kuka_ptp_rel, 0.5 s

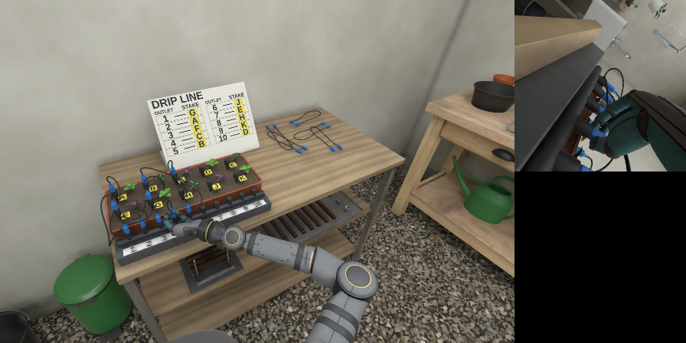R joints 69 89 90 116 -32 -1 -139, 588 109 923, 98 16 -10, -15 98 13, 6, tips 6 30 104, 17 48 105, 2 51 106. Torso joints 419. Base. Camera -22 106 1544, 71 -32 -63, -40 -91 0

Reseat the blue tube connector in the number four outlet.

PTP_REL {A1 -0.07, A2 -0.31, A3 0.28, A4 -0.25, A5 0.15, A6 0.22, A7 0.24}
GRIP(0.0)
